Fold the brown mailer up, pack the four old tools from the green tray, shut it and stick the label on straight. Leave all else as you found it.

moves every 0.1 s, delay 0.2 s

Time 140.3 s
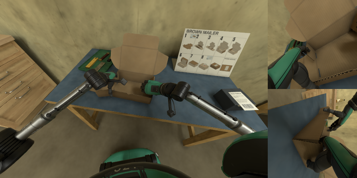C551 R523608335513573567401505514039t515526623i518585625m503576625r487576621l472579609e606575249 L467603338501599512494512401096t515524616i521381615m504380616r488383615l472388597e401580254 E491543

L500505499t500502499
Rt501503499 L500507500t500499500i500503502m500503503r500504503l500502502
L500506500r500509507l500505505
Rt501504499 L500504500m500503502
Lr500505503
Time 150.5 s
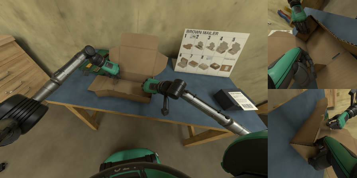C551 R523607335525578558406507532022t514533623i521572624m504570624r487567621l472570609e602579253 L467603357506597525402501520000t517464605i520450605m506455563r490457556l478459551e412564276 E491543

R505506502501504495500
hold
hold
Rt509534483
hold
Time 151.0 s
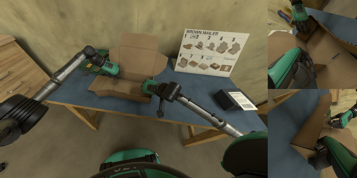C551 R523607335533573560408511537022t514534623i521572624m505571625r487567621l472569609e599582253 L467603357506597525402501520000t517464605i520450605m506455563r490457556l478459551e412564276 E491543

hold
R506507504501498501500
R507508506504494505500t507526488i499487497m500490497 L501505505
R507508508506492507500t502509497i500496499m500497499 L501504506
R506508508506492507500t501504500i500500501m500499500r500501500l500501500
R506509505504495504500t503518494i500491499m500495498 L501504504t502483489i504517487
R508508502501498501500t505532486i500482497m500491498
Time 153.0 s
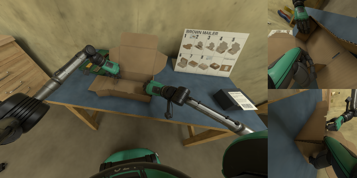C551 R525609337515570570403496524018t512539622i520573625m504571625r487567621l473570609e608574247 L468603358506597525402501520000t518464605i520450605m506455563r490457556l478459551e413564277 E491543

R504519502
hold
hold
R504503502499500499500t504517493i501490498m501495498r500498500
R506503501500500500500t505500501i502498500m501499500r500499500
R506505501t505514495i501489498m501494498r500497499
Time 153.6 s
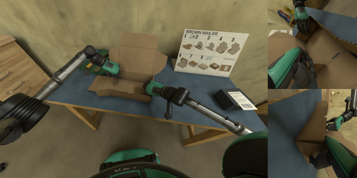C551 R525609337514570570403495524018t511539622i519573625m503570625r487567621l473570609e608574247 L468603358506597525402501520000t518464605i520450605m506455563r490457556l478459551e413564278 E491543

R505505500t506528487i500481496m501489497r500495499 L500504502
Rt506532483i500478494m501487496r501494498
Rt506530484
Rr501493498 Lt502483490i504517486
Rr500494498
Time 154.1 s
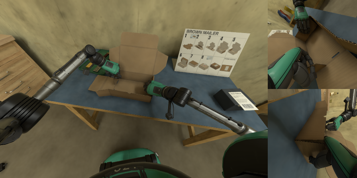C551 R526609336514570570403494524017t513540622i520574625m504572625r487569622l473570609e609573245 L468603357506597525402501520000t518464605i520450605m506455563r490457556l478459551e413563277 E491543

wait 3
R503506500
R503509500
R503512500
R503515500
R504517500t507529484i500480495m501489497r501495499
R504519500
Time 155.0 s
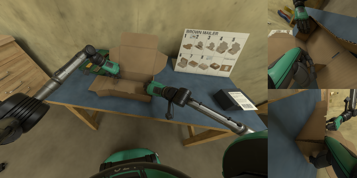C551 R526609336513570571403494524016t512541622i520573625m504571625r487568621l473570609e609573246 L468603358506597525402501520000t518464605i520450605m506455563r490457556l478459551e413563277 E491543

hold
R504519500
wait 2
R503502502500500499500t504516493i500490498m500494498r500498499
R505503501500500500500t504499501i501499500m500499500r500499500
R505504501t505513495i501490498m501494498r500498499
Rt506527487i500482496m501490497r500496499 Lt501483491
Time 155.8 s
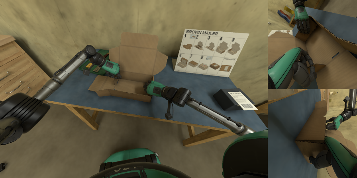C551 R526609336513571570403494525017t512541622i520573625m504572625r488569621l473570609e609573246 L468603358506597525402501520000t518464605i520450605m506455563r490457556l478459551e414564277 E491543

R504505501t506531483i500478494m501488496r500495499
Rt506529484i499479495
Rr501495499
Ri499481495m500489497r501494499
hold
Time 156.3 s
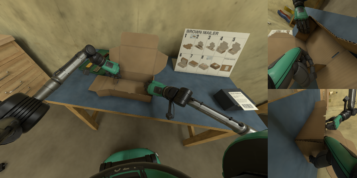C551 R527609336513570570403493525014t513542622i521572625m504571625r487569621l473570609e610572245 L468603357506597525402501520000t517464605i520450605m506455563r490457556l478459551e413563277 E491543

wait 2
L500504503
L501503505
L501503506
Rt504522489i500485496m500492497r500495499 L501503506
R500504501t501508497i500495499m500497499r500498500 L501504505
R498504502t500499500i500501500m500501500r500501500
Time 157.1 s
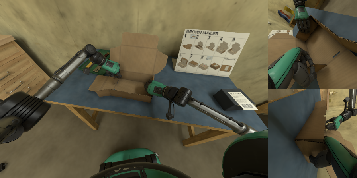C551 R527609336513570570403493525014t513542622i521572625m504571625r488569622l473570609e609572245 L468603359506597525402501520000t517464605i520450604m506455563r490457556l478459551e414563278 E491543

Rt500499500i500501500m500501500r500502500l500502500
Rt500500499i500502500m500502500r500502500l500503500
Rt500500499i500502500m500502500r500503500l500503500
Rt501494500i500504500m500505500r500504500l500504500
Rt502485501i500504500m500505500r500502500 L500506503
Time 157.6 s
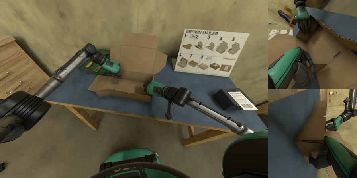C551 R526609337513570570403493525021t512538622i521576625m504574625r488571622l473572609e609573246 L468602359506597525402501520000t517464605i520450604m506455563r490457556l478459551e415562278 E491543

Rt503483502i500503500m500503500r500499500
R501505501t502489501m500499500r500499500
R501507501t501496501m500497500
R501510502m500496500
R501513502i501499500
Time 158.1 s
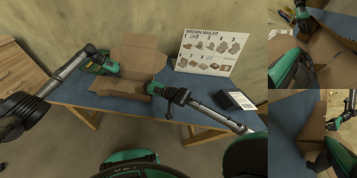C551 R526609336512570570403493525043t515522624i521581625m504578625r488573622l473575609e609573246 L468602359506597525402501520000t517464605i520450604m506455563r490457556l478459551e415562278 E491543

R501515502m500497500
R502516502i500497500
R503517502i500496500 Li504518486
R504517502i500495500
R504518502i500496500
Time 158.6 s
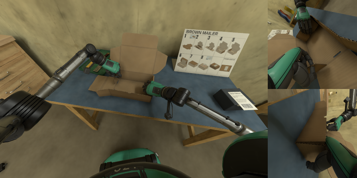C551 R525611337512572568403492525040t515521624i521579625m504575625r488573622l473575609e608574246 L468602359506597525402501520000t517464605i520450604m506455563r490457556l478459551e415562279 E491543

R504518503i500497500
R504519503i500497500
hold
R505519503m500499500
Ri500498500
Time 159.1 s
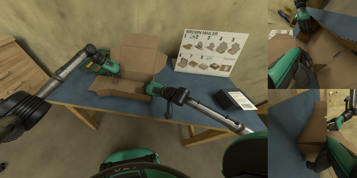C551 R525611336512573567404492525037t515521624i521574625m504574625r488573622l473575609e608574247 L468602359506597525402501520000t517465605i520450604m506455563r490457556l478459551e415563279 E491543

Rm500499500
hold
hold
hold
R504513507506499496500t500503500i500498500m500499500r500495500l500495500
R504508511505498495500t501509498i500495499m500498499r500494500l500494500
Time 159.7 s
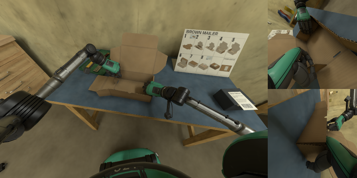C551 R525611336512574566404493525037t515521624i521574626m504573625r488573622l473575609e608573247 L468602359506597525402501520000t517465605i520450604m506455563r490457556l478459551e415562279 E491543

R503502514506498495500t501518496i500490498m500495499
R504498515505498496500t501520494i499489497m500495498
R505498508t502523491i499486496m500493498
R507500503t503526488i499486496m500494498
Ri500489497
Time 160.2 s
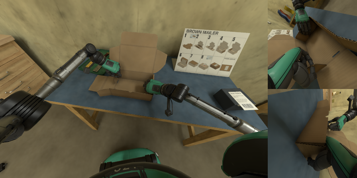C551 R526610339514572567403498523017t516535622i521565624m504567624r488567622l473569609e608573249 L468602359506597525402501520000t517465606i520450605m506455563r490457556l478459551e415562278 E491543

Rt502525488i500486496m501493499r500495500l500495500
R502501500502499500500t502526488i500484495m501492499r500494500l500494500 Lt502483491i504517484
hold
Rt502527487i499483495m500491498r500494498l500496500
Rt502528486i499483494m500491497r500493498l500497500
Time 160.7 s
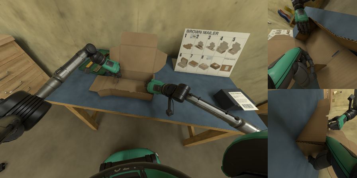C551 R528610340515572568403498524008t517539621i521562624m505563624r488563622l473564609e609572249 L468603359506597525402501520000t517465606i520450605m506455563r490457556l478459551e415562278 E491543

Ri499483494m500490497l500497500
Rt502529485i499483494l500497500
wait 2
Rt502530485m500491496l501497499
R502501501t500516493i499492497m500496498r500498499l500499500
R502499501t500500499i500501500m501500500r500501500l500501500
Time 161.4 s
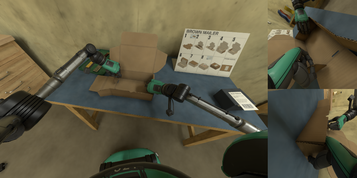C551 R528610339515572568403499523005t517539622i522559624m504560624r487561622l473560610e609572249 L468603359506597525402501520000t517465606i520450604m506455563r490457556l478459551e415562278 E491543

R503498503t500499500m500501500
R504498507t500499500i500501500m500502500r500502500l500502500
R504500508t499509498i499495498m500498499r500497499l500498499
R502502506t501523492i499487496m500493498r501495498
R501503502t503533484i499481493m500490496r501494498l500497499
Ri499483493r501494498
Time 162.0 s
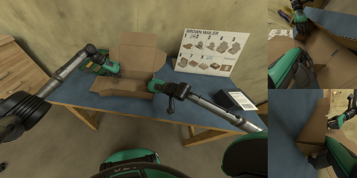C551 R529610342515571569403498523008t516538622i521560624m504562624r487562622l472561609e609571250 L468603359506597525402501520000t517465606i520450604m506455563r490457556l478459551e415562278 E491543

Rt504531483m500491496
Ri498484493l501497499
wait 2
R500503501
R500506501
R501509501
R501512501
R501515501
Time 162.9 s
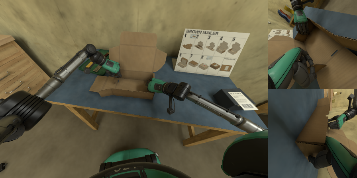C551 R529610342515571569403498522004t516540622i521558624m504560624r488561621l472561609e609571250 L468603359506597525402501520000t517465606i520450604m506455563r490457556l478459551e415562278 E491543

R501517501m501492497l501498500
R501517501
hold
hold
R501501502500500500500t505530485i499485494
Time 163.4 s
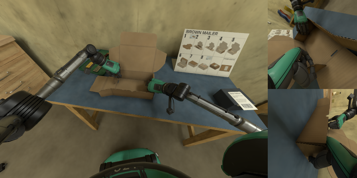C551 R529611342514571569403498523004t514540622i521557624m504559624r488561621l472561609e609571251 L468603360506597525402501520000t517465606i520450604m506455563r490457556l478459551e415563279 E491543

R503502501501499500500t502515494i500493497m500496498r500498499l500499500
R505503501503499501500t501501500i500501500m500500501r500499500
R505503499t502516495i500493498m500497499r500498499
R504503500502500500500t504529486i499485494m501492497r500496499l501497499
Rt505534482i499482492m501490495r501494498
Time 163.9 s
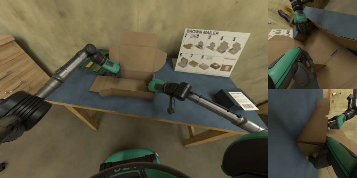C551 R529610341514571569402497522005t515539623i521559624m504560625r488561622l472562610e610570250 L468603359506597525402501520000t517465606i520450604m506455563r490457556l478459551e415562278 E491543

Rm500489495l501496499
hold
Rl500497499
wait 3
R502505501t504528486i498485494m501491497r500495498 Lt503483492
R502508501t503525488i498487495m501492497r500496498l501498500
R502510501t502523490i499488496m501493497r500496499
R503513501t502521491i500489496m501494497r500497499
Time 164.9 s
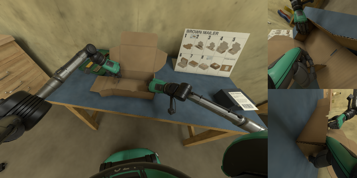C551 R530610341514571569402498522004t515540623i521558624m503560625r488561622l472561609e610569250 L468603359506597525402501520000t517465606i520450604m506455563r490457556l478459551e415562278 E491543

R503516501t503520492i500490497m500495498
R503518501t504519492i499491497m500495498
R503518501i499492497
R503519501t504518493
Rm501496498
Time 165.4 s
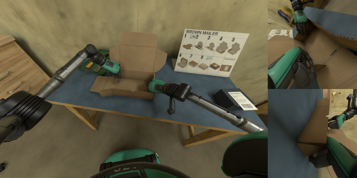C551 R530611342514571569403497522004t513539623i521558625m504560625r487561622l472562610e610570250 L468603360506597525402501520000t517465606i520450604m506455563r490457556l478459551e415563279 E491543

R504519502
R504519502t505518493
hold
R504520502m500496499
hold
hold
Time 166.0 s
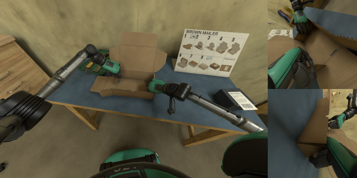C551 R529611342513572568403497522004t512539623i520557624m504560624r487561621l472561610e610570251 L468603360506597525402501520000t517465606i520450604m506455563r490457556l478459551e415563279 E491543

hold
R504519502t506526488i500488495m500494497l501498499 Lt502491497i502510493
Rt507531484i500485494m500492497r501496499l501497499 L500501503t499500500i500501500
Rt507532484 Lt500501500i500499500
Rl501498500 L500498503
R504518501 L500483503t500501500
Rt507532483 L499468501499499500500
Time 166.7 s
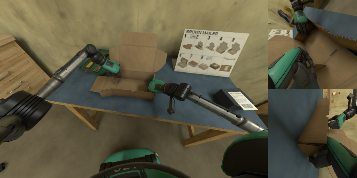C551 R530611342513572568403497522003t512539623i521557624m504559625r488561621l472561609e610570251 L468603360506597525402501520000t517466606i520449605m506455563r490457556l478459551e415562279 E491543

L492466492498494498500t500506500i499492501m500500502r500501501l500501501
L482476479496488495500t500511501i498484502m500501506r500501502l500501504
R505517498503498499500 L469488465493482493500t500512501i497482502m500502507r500502506l500501503
R507517495503495498500 L461496456491477491500t500507501i498487502m500501507r500501504l501501506
R509517492503494498500 L457501451490474490500t500502500i499494501m500500505e445511438
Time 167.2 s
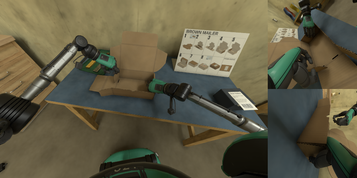C551 R530611342512572569402496522003t512540623i521557625m504559625r488561621l472561610e610569250 L463590353507597523401505509012t516474607i519438606m506456567r490458558l478460554e408562275 E491543

R510517489503494498500 L457501449490474490500r500500502l501501504
R510517487503494499500i499483493m501492496r500496499l500498500 L457501448490474490500t500499499m500499502
R510517488503493498500 L460501451490475490500i500499500r500500502
R509518489502493498500 L475501468493484494500m500500501r500500502
R508517489502494498500 L490501488r500500502
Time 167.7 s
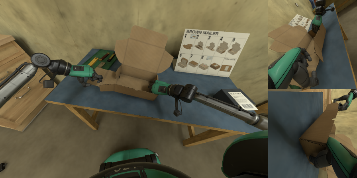C551 R533611338505571570401495512004t513541623i520560625m504559624r488557621l473558609e615560249 L442590328516598512409519464020t517478607i517429608m506456574r490459563l479461559e382565245 E491543

R507516492501496498500t506530484i500480492r500498500l500498500 L500501500r500500502
L501501502499500500500
hold
Rr500498499l500501500
hold
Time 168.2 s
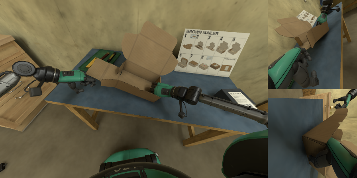C551 R534611336500570572400495505004t514541623i519562625m504558624r488554620l473556609e618552249 L438590322518598509413521455020t517478606i517428608m506457574r490459565l479461559e376561233 E491543

hold
hold
L502501502
hold
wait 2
R502515498500501495500
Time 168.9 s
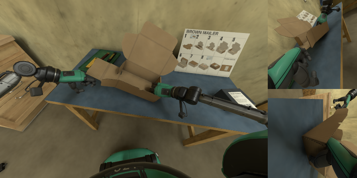C551 R534612336500570572400495505004t514541623i519562625m504558624r488553620l473557609e619552249 L438590322518598509413521455020t517478606i517428608m506457574r490459565l479461559e376561233 E491543

R502515498500501493500
hold
hold
hold
R503516497501500497500
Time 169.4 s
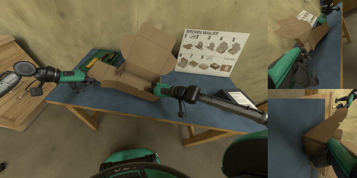C551 R534611336503570571400499505004t514541623i519562625m504558624r488553620l472557609e618554249 L438590322518598509413520455020t517478606i517428608m506457574r490459565l479461559e376561233 E491543

R503517498
hold
R503518498
hold
L501500502
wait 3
Lt504498501i499497502m500500501
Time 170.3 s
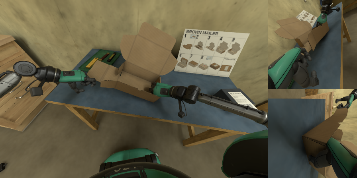C551 R534612336503570571400499505004t514541623i519562625m504558624r488553620l472557609e618554250 L438590322518598509413520455020t517478606i517428608m506457574r490459565l479461559e376561234 E491543

Lt526485503i499482508m499501515r500501507l500500501
Lt544466496i501454505m498471545r498493532l500500514
Lt545448482i505444494m497418543r494453553l492479540
Lt522441470i508456486m499399513r491409533l483438538
R503518498 Lt497450470i505474484m500425485r493411502l478422512
Li506489491r499447482l487436482
